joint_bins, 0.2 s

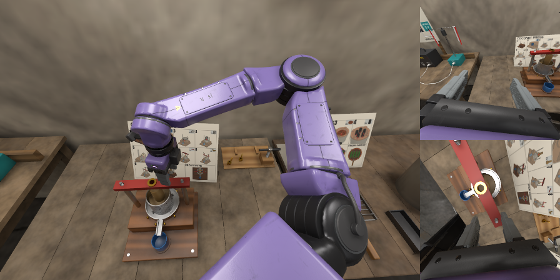R joints 120 44 69 120 81 94 2, 407 -119 323, 0 2 -100, 65 -76 -1, 48. L joints 143 4 -72 137 -137 133 138, 346 429 397, 85 -43 -32, -51 -81 -29, 94. Torso joints 780. Base. Head -38 47. Camera 112 -49 775, 53 -42 -74, -62 -79 0

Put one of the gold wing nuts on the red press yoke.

136 153 121 140 123 135 141 105 128 128 128 128 128 128 128 255 128 128 128 128 128 128
